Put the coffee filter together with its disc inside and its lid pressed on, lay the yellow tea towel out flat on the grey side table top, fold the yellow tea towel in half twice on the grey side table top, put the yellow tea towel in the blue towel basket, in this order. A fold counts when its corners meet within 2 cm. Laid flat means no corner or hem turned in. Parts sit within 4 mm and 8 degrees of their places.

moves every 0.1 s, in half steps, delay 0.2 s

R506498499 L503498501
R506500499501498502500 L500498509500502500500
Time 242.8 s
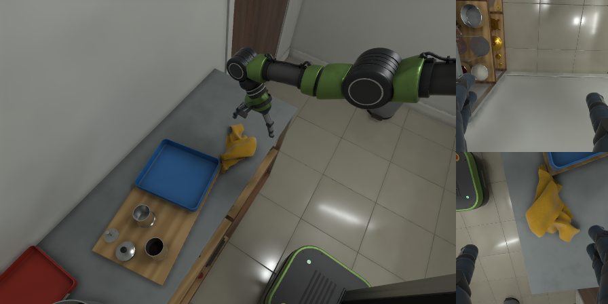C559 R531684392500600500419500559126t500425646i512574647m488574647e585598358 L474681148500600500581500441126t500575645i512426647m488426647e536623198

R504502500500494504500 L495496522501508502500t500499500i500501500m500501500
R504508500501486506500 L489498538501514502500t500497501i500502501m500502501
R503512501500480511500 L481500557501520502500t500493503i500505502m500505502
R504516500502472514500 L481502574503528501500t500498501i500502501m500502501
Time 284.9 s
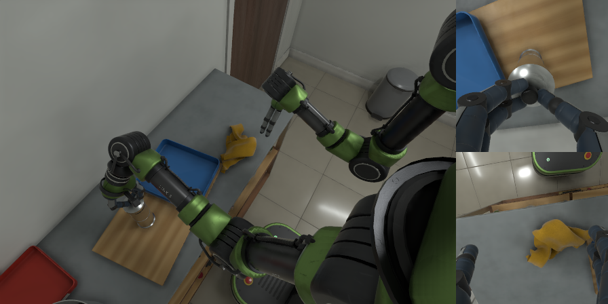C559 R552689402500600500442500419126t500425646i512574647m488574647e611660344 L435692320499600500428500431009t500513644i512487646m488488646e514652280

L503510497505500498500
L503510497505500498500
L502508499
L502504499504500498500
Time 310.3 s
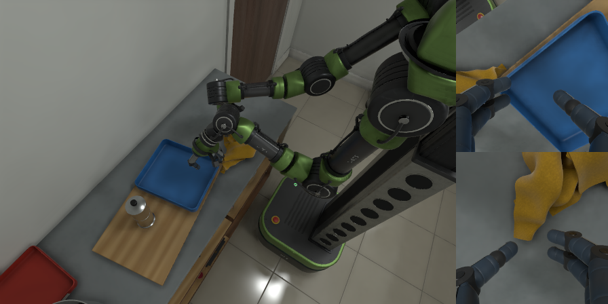C559 R505724428500600501457501410035t500474645i512526646m488526646e582654421 L490709364500600500408500460050t500534645i512467646m488467647e581679338

Rt500499500
hold
hold
R503504501e501510502 L503504501e496508502
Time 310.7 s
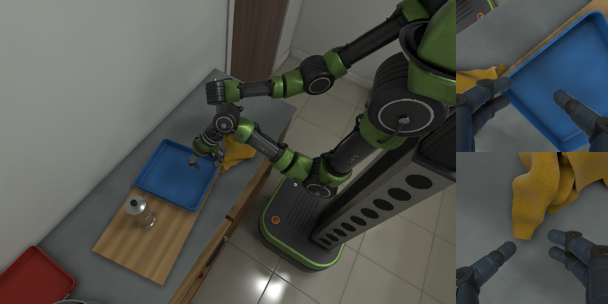C559 R504724428500600501455501411038t500472646i512527646m488527646e581652421 L490709364500600500408500460050t500534645i512467646m488467647e581679338

R503516501e501522502 L503516501e496522502
R503532501e501536502 L503530501e498536501
R503540501e498542501 L502538499e498542501
R503536501e498538501 L502536499e498538501
hold
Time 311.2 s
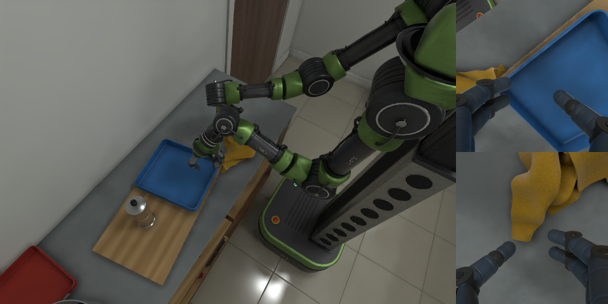C559 R504727428500600501455501410038t500472646i512527646m488527646e581655421 L490711364500600500408500460050t500534645i512467646m488467647e581682338

L503508501
hold
hold
R503506501
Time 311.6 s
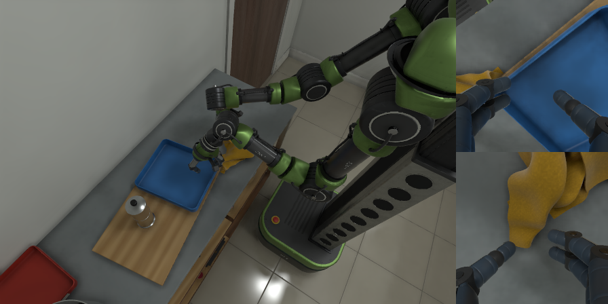C559 R504731428500600501455501410038t500472646i512527646m488527646e581660421 L490716364500600501409500460050t500534645i512467646m488467647e581687338

R502512499
R502524499
R502532499
R504534500
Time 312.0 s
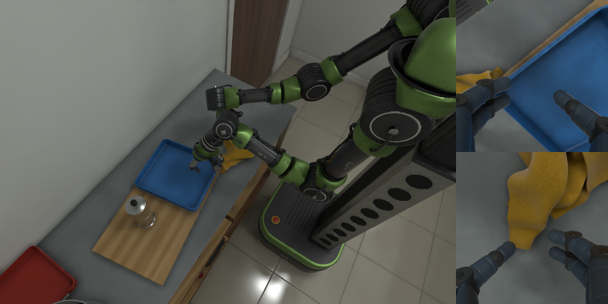C559 R505733428500600501455501411038t500472646i512527646m488527646e581660421 L490716364500600500408500460050t500534645i512467646m488467647e581687338

R504528500
R504522500
R502516499
R503510501
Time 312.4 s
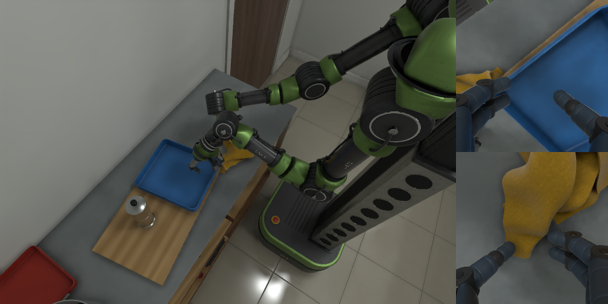C559 R505738428501600501455501410038t500472646i512527646m488527646e579658420 L490716364500600500408500460050t500534645i512467646m488467647e581687338

R502506499
hold
hold
hold
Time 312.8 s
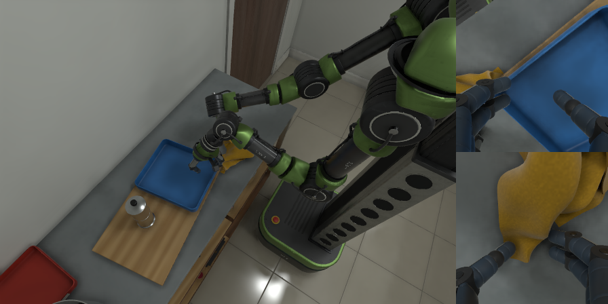C559 R504740427500600501455501411038t500472645i512527646m488527646e578657420 L490716364500600500408500460050t500534645i512467646m488467647e581687338

Rt500502500i500498500m500497500
Rt500504499
Rt500502500m500498500
Rt500505499i500497499m500497499
Rt500508498i500494498m500494498
